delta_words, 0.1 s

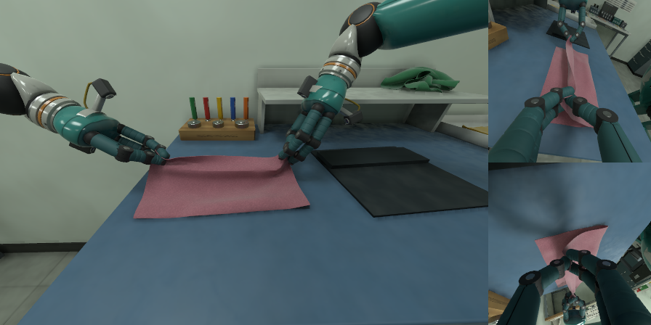R 87 152 279, -48 83 -28, 8 -28 -96, 0, tips 0 -5 146, 12 3 147, -12 3 147. L -157 149 256, 87 48 -6, 9 -28 -96, 0, tips 0 1 145, 12 -1 147, -12 -7 148. Base. Head 0 32. Camera 1055, 0 52 85, 100 0 0

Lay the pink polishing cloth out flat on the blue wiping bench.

R down 9 away 7 tipnear 1t500516492i500487494m500487493 L left 2 down 6 away 8 tipnear 1t500487493i500513493m500515493
